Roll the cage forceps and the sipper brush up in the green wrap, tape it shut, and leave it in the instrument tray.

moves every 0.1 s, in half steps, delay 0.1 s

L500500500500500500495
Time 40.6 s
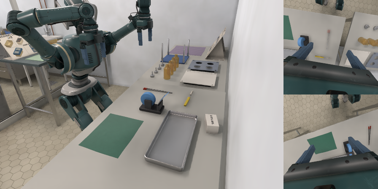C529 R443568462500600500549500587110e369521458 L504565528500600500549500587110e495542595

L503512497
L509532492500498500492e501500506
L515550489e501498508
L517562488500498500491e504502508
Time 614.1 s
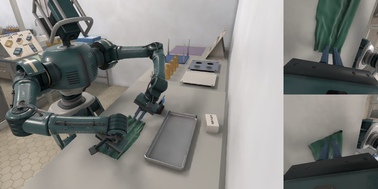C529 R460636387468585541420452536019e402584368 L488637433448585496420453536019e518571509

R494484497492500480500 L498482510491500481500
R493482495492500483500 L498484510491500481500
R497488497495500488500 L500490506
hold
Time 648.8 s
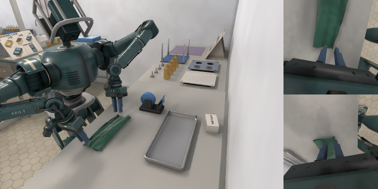C529 R436633395526596513415516550022e351577363 L465634448501596470415516551024e510543512

R524496481511500512500 L530496492514500512500e505502514
R525502483514500512500 L529502490518498508504e503506497
R524506481514500512500 L527506489520498507500e504514486
R522504483514500509500 L526504490520500507500
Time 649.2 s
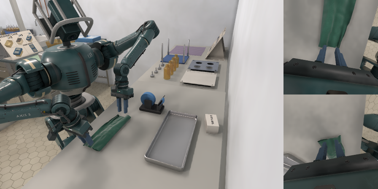C529 R442633391517596523414502551026e359575362 L472634446493598483414503551028e511545513

R513502488
R504502496503500503505 L504502499
R500500500500500500500 L500500500501500499500
hold
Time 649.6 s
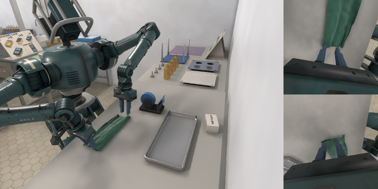C529 R443634390515595526414499551031e361576361 L474634446492599487414500551028e512546511

L500500500500500500500
hold
hold
hold
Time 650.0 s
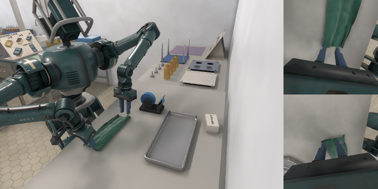C529 R443634390515595526414500551031e361576361 L474634446492599487414500551028e512546511

R500506500491498508496 L501506499506498500503
R500510500482498516495 L500510497513498499497
R503512503481496520500 L502514496516498499500
R503514503481496520500 L500512497516498499497
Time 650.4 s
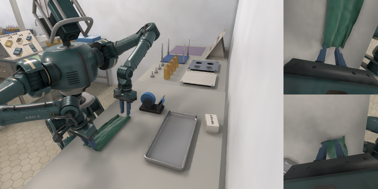C529 R443635390506598517413497550026e367574361 L474636445493600494414497550025e511547507

R501514501479496522500 L500512497516498499500
R501512501479496519500 L500512497516498499500
R501510499488498514500 L501512499
R500510500497500506503 L500510500504500502500
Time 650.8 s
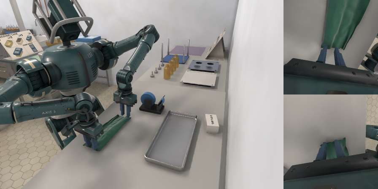C529 R443638390493600504413492548026e378573361 L474639445493600504413492548024e510548501

R500510500 L500508500
R500510500501500501496 L500508500501500501500
R500510500 L501508501
R500508503 L501508501501500501500
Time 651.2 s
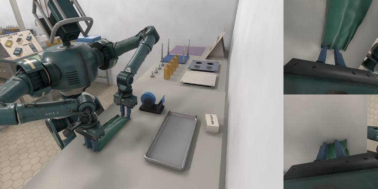C529 R443640390492600505413490549024e378574361 L474640445492600505413491548024e510550501

L500506500
R500502500
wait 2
R500498500
R501494501
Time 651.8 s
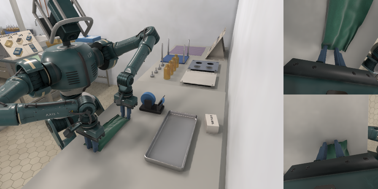C529 R443640390492600505413490549024e378574361 L474641445491600505413490548024e510550501

R503496503
R503498506
R501502504 L500504500500500500500
R501504501 L500504500499500499500
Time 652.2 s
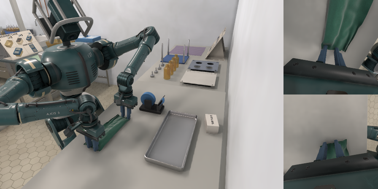C529 R443640391492600505413490549024e379574361 L474641445492600505413490548024e510550501

R501506499499500499500
R501506499 L500504500499500499500
R500504500499500499500
hold
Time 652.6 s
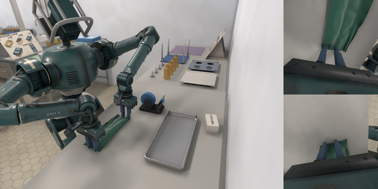C529 R444640391493600504413492549024e379574361 L474641445493600504413492548024e510550501

hold
R500504500500500500495 L500504500500500500495
hold
R500502500500500500495 L500504500500500500495
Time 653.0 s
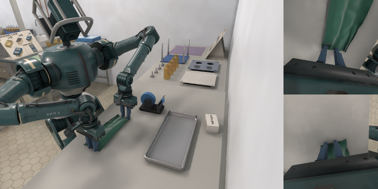C529 R444641391493600504413492549019e379574361 L474641445493600503413492548019e510550501

L500504500501500501495
R499502501501500501495
L501502501501500501496
R500502500500500500497
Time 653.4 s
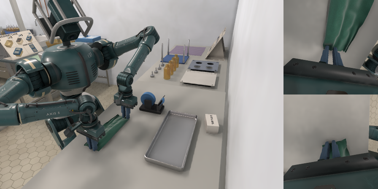C529 R444641391493600504413492549009e379574361 L474641445493600504413492548010e510550501

L499502501500500500497
R499502499500500500497
L500502500501500499497
hold
